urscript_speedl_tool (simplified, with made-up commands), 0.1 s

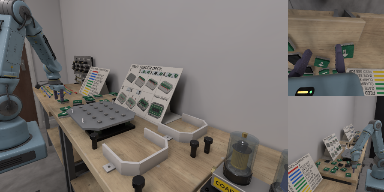R -559 266 924, 0 100 -1, -83 0 56, 63. Base. Camera 315, 1 26 97, 100 -2 0

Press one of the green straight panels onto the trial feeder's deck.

speedl(in_tool([-0.092, 0.085, -0.019, -0.01, -0.01, 0.18]), a=5)
rq_move(32)
set_base([0.000, 0.000, 0.00])
